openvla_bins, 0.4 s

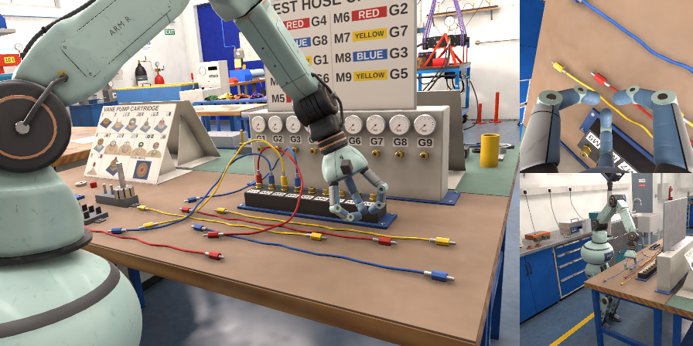R 218 88 861, 42 91 1, -72 33 61, 21, tips 0 -19 133, 16 9 132, -16 9 132. Base. Camera 1179, -9 -96 -25

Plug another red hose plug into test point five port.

146 154 124 128 128 128 39 128 128 128 128 128 128 128 128 128 128 128 128
